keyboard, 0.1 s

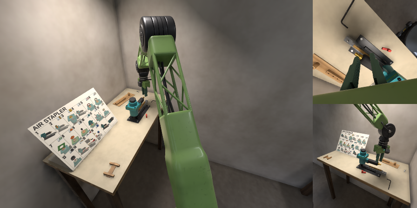R -94 577 945, 2 100 -4, 56 -5 -83, 27. Base. Head -23 35. Camera 707, 0 57 82, 100 0 0

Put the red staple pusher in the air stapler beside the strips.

> d2 r2 s9 k1 e7
